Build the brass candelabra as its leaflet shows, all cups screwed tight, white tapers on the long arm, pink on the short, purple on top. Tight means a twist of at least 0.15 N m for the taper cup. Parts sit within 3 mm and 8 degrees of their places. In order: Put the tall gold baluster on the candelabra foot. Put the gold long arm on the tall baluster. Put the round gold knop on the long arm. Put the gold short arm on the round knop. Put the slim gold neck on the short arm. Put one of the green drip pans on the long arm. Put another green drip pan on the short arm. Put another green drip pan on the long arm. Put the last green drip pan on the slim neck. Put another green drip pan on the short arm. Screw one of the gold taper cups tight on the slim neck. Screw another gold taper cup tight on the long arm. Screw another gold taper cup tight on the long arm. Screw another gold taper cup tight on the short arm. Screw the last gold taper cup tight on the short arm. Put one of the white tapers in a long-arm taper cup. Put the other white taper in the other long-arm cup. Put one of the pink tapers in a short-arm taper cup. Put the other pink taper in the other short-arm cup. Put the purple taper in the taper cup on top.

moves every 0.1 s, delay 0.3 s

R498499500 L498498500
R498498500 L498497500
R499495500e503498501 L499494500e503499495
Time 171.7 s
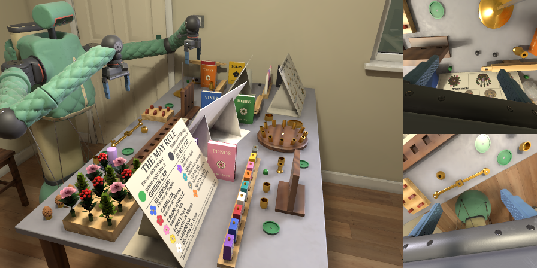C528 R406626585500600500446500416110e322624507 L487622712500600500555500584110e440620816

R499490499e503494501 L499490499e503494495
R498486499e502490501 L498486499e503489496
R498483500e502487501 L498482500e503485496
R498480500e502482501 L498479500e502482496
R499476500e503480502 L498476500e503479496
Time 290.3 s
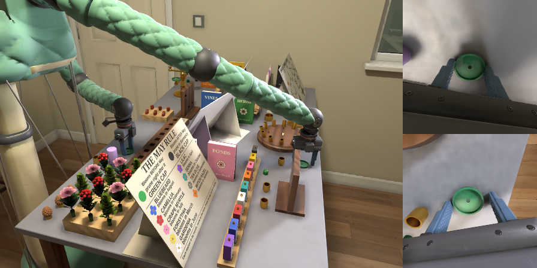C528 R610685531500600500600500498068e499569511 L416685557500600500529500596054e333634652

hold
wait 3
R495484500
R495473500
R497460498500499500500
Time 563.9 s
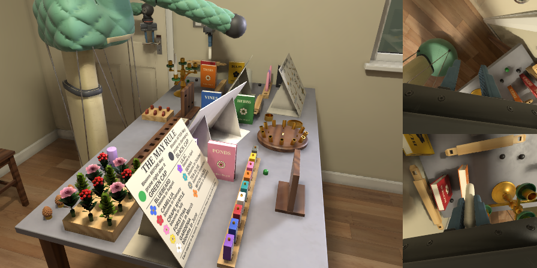C528 R508613775501600500482501402016e539562653 L408616821501600500596499527036e286556854

R461503497500495500500
R470502498500496501500e492512514
R480501498
R489500498
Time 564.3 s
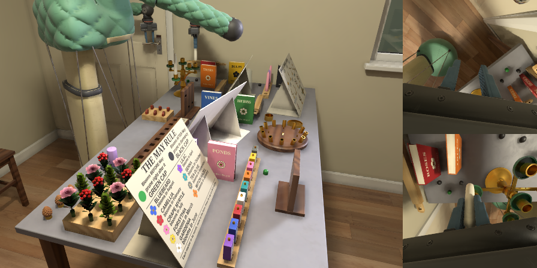C528 R486616776501600500494500400016e536567660 L408616821501600500596499527036e286556854

hold
hold
hold
R501502499
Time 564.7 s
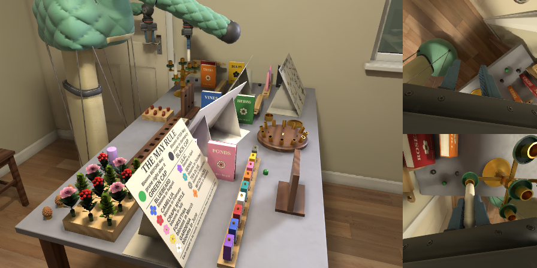C528 R479617775500600500497500400016e535569662 L408616821501600500596499527036e286556854

R502505499
R502507499
R501507498
R500506498
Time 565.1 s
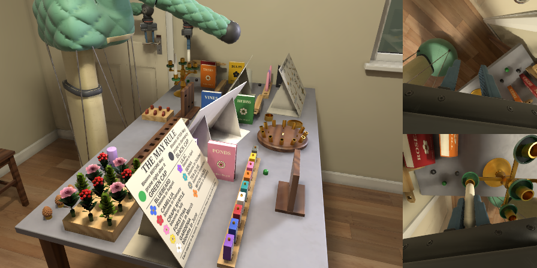C528 R479618776500600500497500400016e534569662 L408616821501600500596499527036e286556854

R500504498
R499504499
R499504499
hold
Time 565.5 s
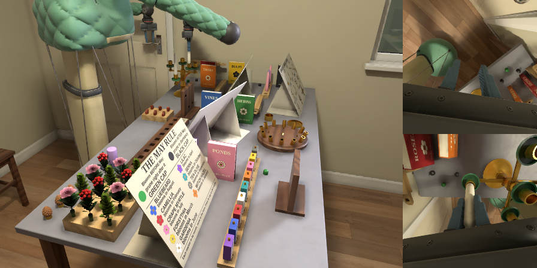C528 R480621776500600500497500400016e534570661 L408616821501600500596499527036e286556854

hold
hold
R500506498
R500512497
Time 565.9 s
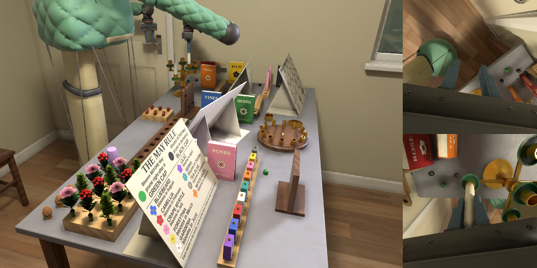C528 R480622776500600500497500400016e534571661 L408616821501600500596499527036e286556854

R500512496
R500507497500499500515
R500503498
R500500498500500500500
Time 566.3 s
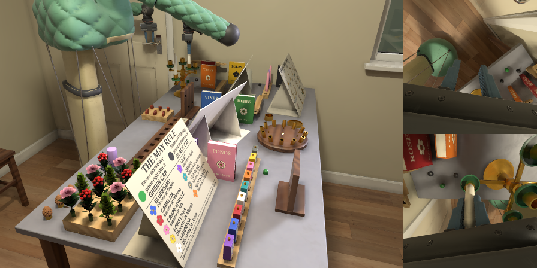C528 R480626775500600500497500400016e533572660 L408616821501600500596499527036e286556854

hold
R500497499
R501491498
R503484498500502500500
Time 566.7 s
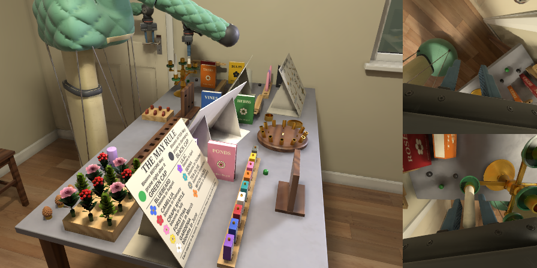C528 R480627775500600501497501400031e533573660 L408616821501600500596499527036e286556854

R515482499500507501500
R528485500500514501500
R546494499500522502500
R558502498501528503500
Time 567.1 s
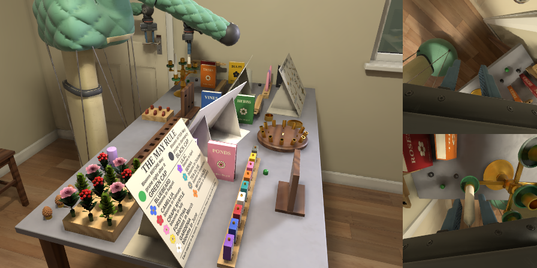C528 R482622775500600501493501400031e534571659 L408616821501600500596499527036e286556854

R565507499502534504500
R566509502502537503504
R566509503503541503500
R565510504504543503500
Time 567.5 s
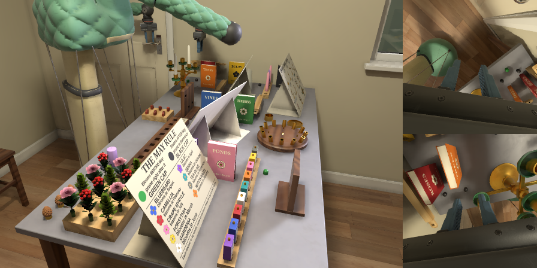C528 R505623775496600502456500410031e535569650 L408616821501600500596499527036e286556854

R565511502504544502500
R566512501505546502500
R566513501505546501500
R569514501505547500500
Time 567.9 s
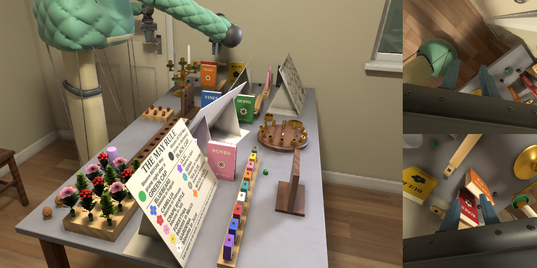C528 R533627777495599509412500452035e534571644 L408616821501600500596499527036e286556854

R569514501505546499500
R569514502505545498500
R567515503505543497500
R564515503504540496500e493512528
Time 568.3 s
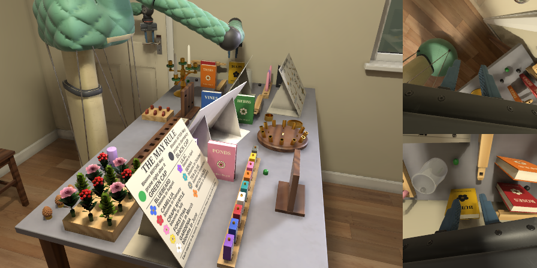C528 R557632777500599516400499508035e533574643 L408616821501600500596499527036e286556854

R563514502504536496500
R559513502503532496500
R551510501502525497500
R542507500501519497500
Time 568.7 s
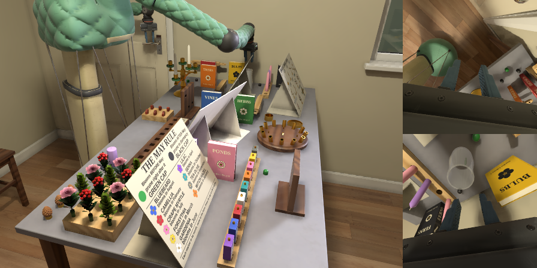C528 R585639778514597518423500563035e531577648 L408616821501600500596499527036e286556854

R530504499501513497500
R520503499501508498500
R510501500500504499500
hold
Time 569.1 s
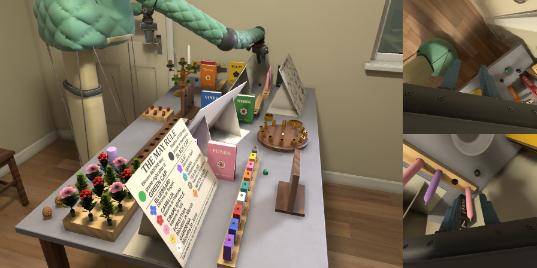C528 R607644778523596514450500586035e530577661 L408616821501600500596499527036e286556854

R499498499500500499500
hold
hold
R510507505
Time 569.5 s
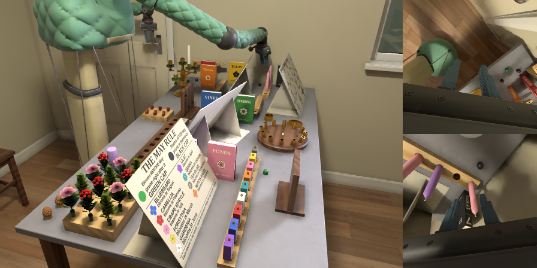C528 R610645778524596513453500588035e530577663 L408616821501600500596499527036e286556854

R521516511
R528523515
R528525514
R519525510
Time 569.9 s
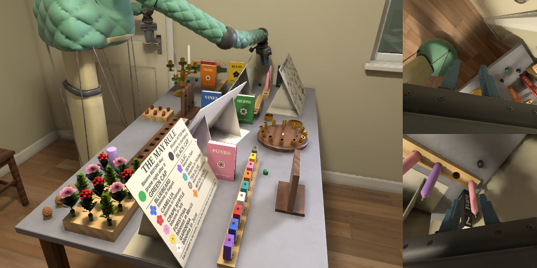C528 R614648780524596513452500588035e530576669 L408616820501600500596499527036e286556854

R508523504
R502517498
R500509497
R499503497
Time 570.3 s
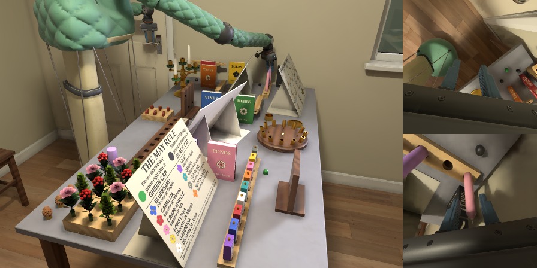C528 R623659785524596513453500588035e526574685 L408616821501600500596499527036e286556854

R498500499
hold
R499498500500500500473
R499498499
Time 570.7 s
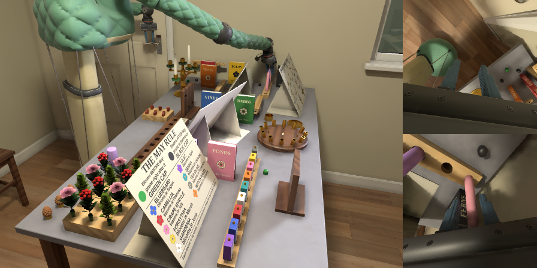C528 R623662785525596513453500588035e525575687 L408616820501600500596499527036e286556854

R499498498
hold
hold
hold
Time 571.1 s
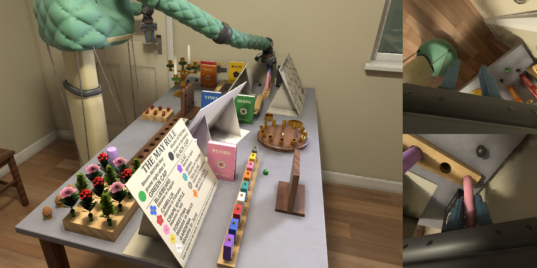C528 R623662785525596513452500588017e525575688 L408616821501600500596499527036e286556854

hold
hold
R499488498
R498477497
R490471493
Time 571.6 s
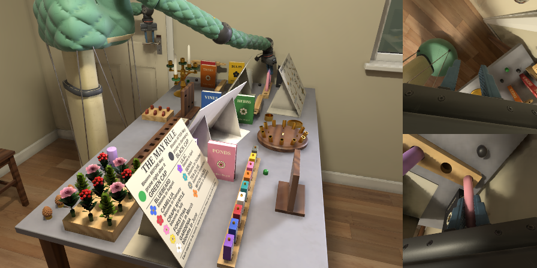C528 R623662785525596513453500588016e525575687 L408616821501600500596499527036e286556854

R479470488
R472467484
R470460483501499501500e505503467
R476454486500494501500
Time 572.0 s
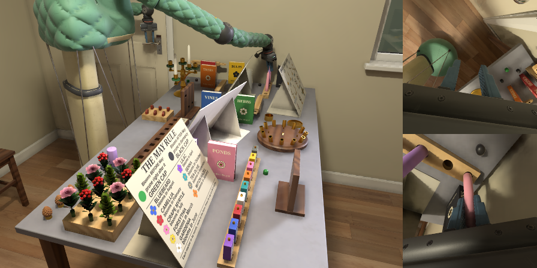C528 R620654784525596513453501588016e529575675 L408616821501600500596499527036e286556854

R482448492500488501500
R482448495500482501500
R477451494500477501500
R468454490500472500500
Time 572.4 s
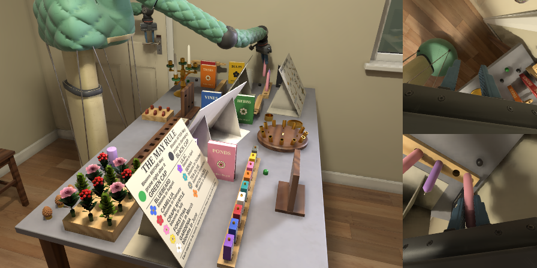C528 R609637778525596514448501585016e532574659 L408616820501600500596499527036e286556854

R459457486500468500500
R451466483500465501500
R446473481500463501500
R440479478500460501500
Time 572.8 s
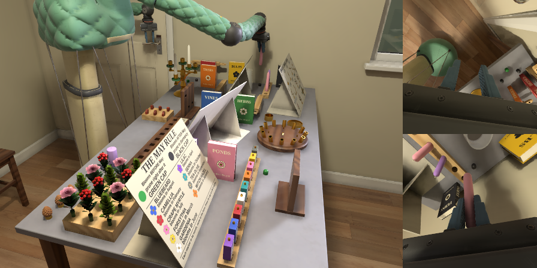C528 R600620776520596520425501567016e535569649 L408616821501600500596499527036e286556854

R438484477500459502500
R436489477500457501500
R436494478500456501500
R435497478499456501500
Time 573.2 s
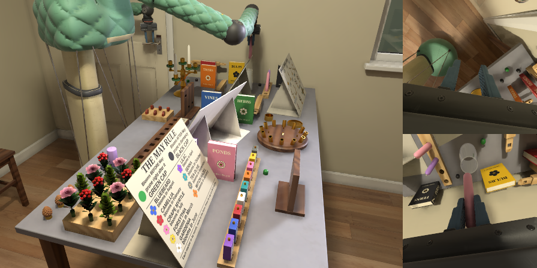C528 R579608769507596527402502521016e537564633 L408616820501600500596499527036e286556854

R435498477499456501500
R435498476500457501500
R435499474500458501500
R435499474499460501500
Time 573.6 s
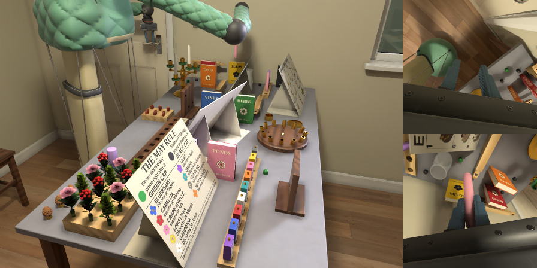C528 R549605759489596525411501454016e536561619 L408616821501600500596499527036e286556854

R436500475499462501500
R439500476500466501500
R444500478500471501500
R453499481499477501500
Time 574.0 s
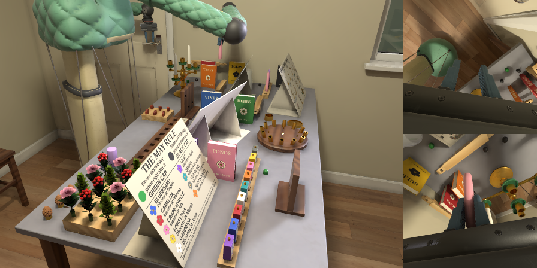C528 R523605749477596514451501413016e535560614 L408616820501600500596499527036e286556854

R460499485499482501500
R471499490500488501500
R481498493500493500500
R490498495500496500500
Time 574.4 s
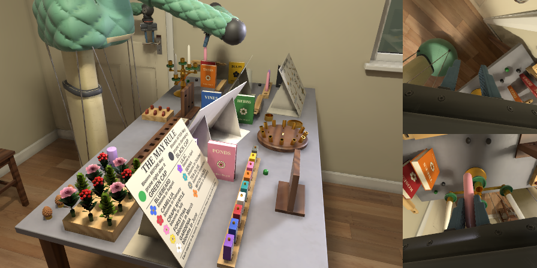C528 R501606741473596504488500401016e535561614 L408616821501600500596499527036e286556854

R496499498
R499499499
hold
R499499499
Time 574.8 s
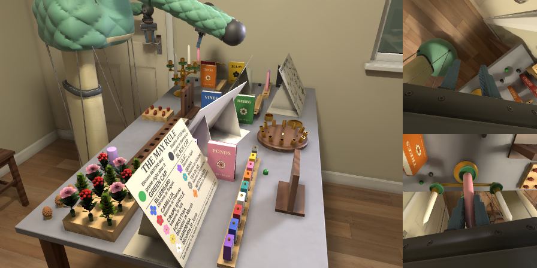C528 R494605739473596501497500400016e534562614 L408616821501600500596499527036e286556854

R492500500
R486500501
R487502501
R492503500
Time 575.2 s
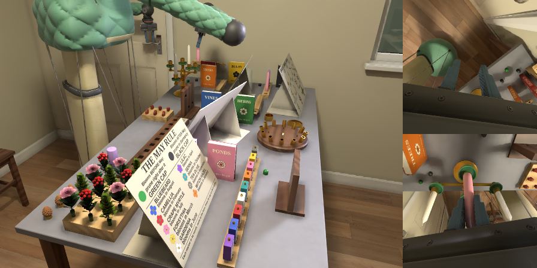C528 R493606739473596501497500400016e534562615 L408616821501600500596499527036e286556854

R496505499
R498505499
R499505499
R499504499
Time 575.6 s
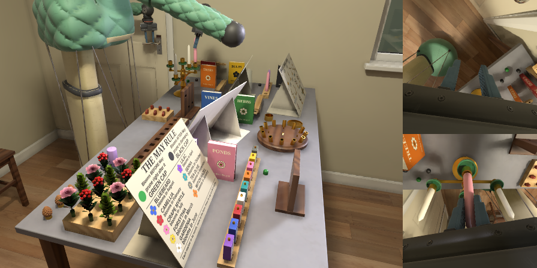C528 R490607739473596501497500400016e534564616 L408616821501600500596499527036e286556854

R499504499
R500503499
R500502499
hold
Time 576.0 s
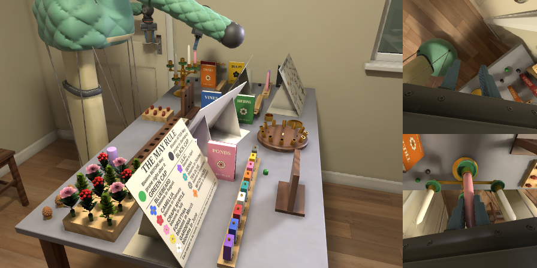C528 R490610740473596501497500400016e533565616 L408616821501600500596499527036e286556854

hold
hold
R499504498
R499510498
R499511498
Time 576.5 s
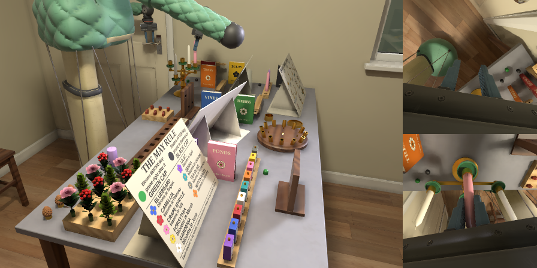C528 R490611740473596501497500400016e533565616 L408616821501600500596499527036e286556854

R500507499500500500515
R500503499
hold
hold
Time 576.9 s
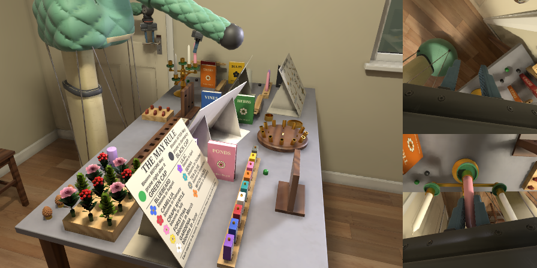C528 R489614739473596501497501400016e533566615 L408616821501600500596499527036e286556854

R499497499
R500486499500501500500
R501473499500502500500
R505456499500505500500
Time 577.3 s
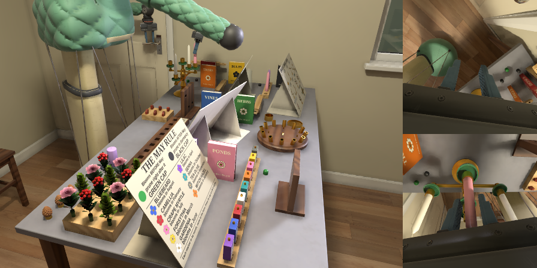C528 R490615740473596501497500400031e533567615 L408616821501600500596499527036e286556854

R509444499500509500500
R516439500500512500500
R525438502500513500500
R536444502500514501500
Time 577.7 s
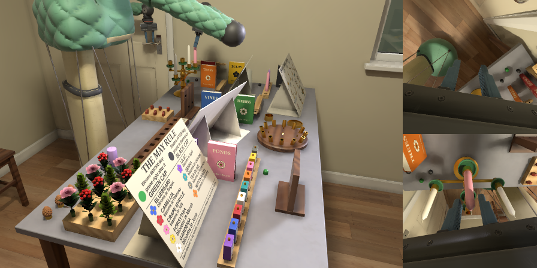C528 R491602740473596503492500400031e534563616 L408616821501600500596499527036e286556854

R546451502500516501500
R553462501500517500500
R557470500500517500505
R562477502500518500500
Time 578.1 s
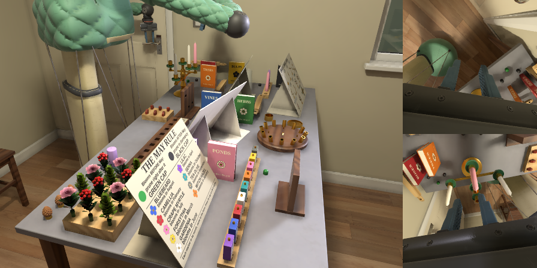C528 R506576741474596509469500405031e539551614 L408616821501600500596499527036e286556854

R565485503500518500500
R566490504500519499500
R566494505500519499500
R569498505500520499500
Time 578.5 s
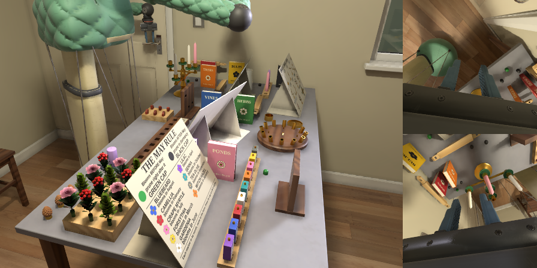C528 R532566742476596515446500416036e540545611 L408616820501600500596499527036e286556854

R570503505500520499500
R568509504501519499500
R566515504501519499500
R562523503500519499500
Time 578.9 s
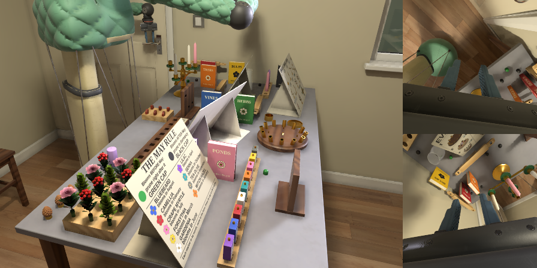C528 R561565744481596520425499434036e541543613 L408616821501600500596499527036e286556854

R557531503500519499500
R551540502500518499500
R547547502500518498500
R538554503500517498500
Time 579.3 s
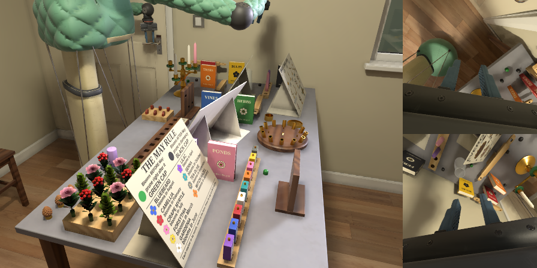C528 R584573745486596525412499453036e541544616 L408616820501600500596499527036e286556854

R530560503500516499500
R522566502500516499500
R516565501500515499500
R509564499500513499500
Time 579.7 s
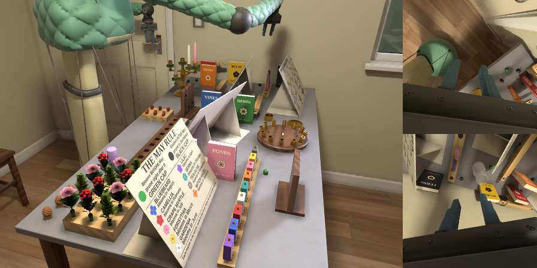C528 R605596746493596528402499480036e540552623 L408616820501600500596499527036e286556854

R504558499500510499500
R501549499500507498500
R499542500499505499500
R499529500
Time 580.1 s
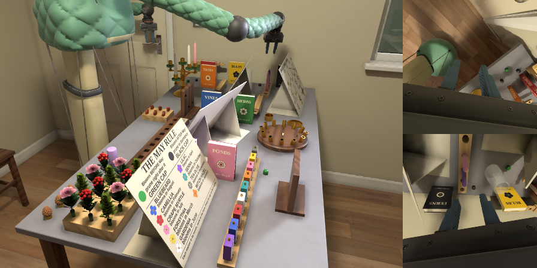C528 R610622746499596528400499498036e537561626 L408616820501600500596499527036e286556854

R499519501
R499509500
hold
hold
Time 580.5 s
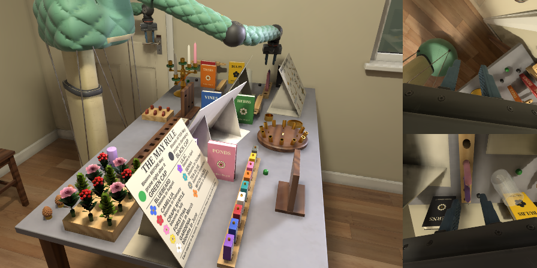C528 R611635746501596527400500503036e536565628 L408616820501600500596499527036e286556854

hold
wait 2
R498498501
hold
hold
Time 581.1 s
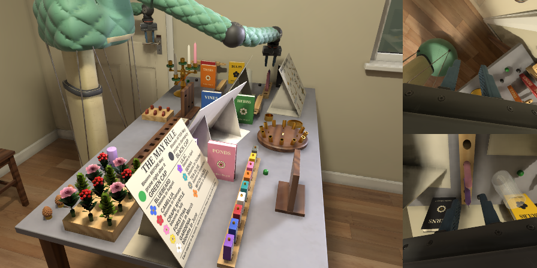C528 R611637746501596527400500503036e535566629 L408616820501600500596499527036e286556854

hold
R498513498
R497529497
R497541498
